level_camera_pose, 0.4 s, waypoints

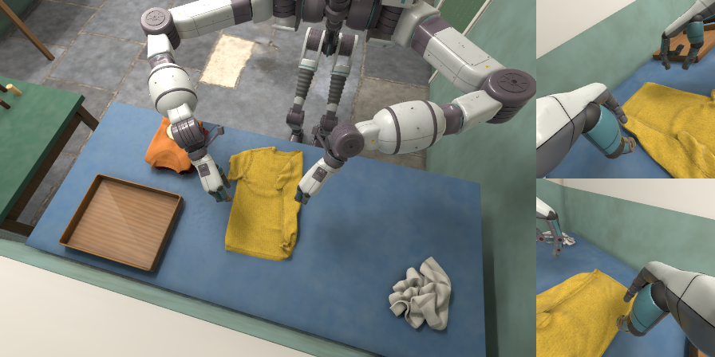R -164 918 347, 32 94 -9, 14 -14 -98, 18, tips 21 31 153, 23 85 155, 9 54 93. L 109 896 333, -11 99 -1, 57 7 82, 19, tips 22 -30 153, 23 -85 155, 9 -54 93. Base. Camera 1053, -2 92 40, 100 2 0
R459730337532594491514486402018t500500500i500500500m500500500 L527724333489599499557507582019t500500500i500500500m500500500 B500500500

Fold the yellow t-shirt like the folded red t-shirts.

R451731323537592492493494400018 L531724349482598505566508575019
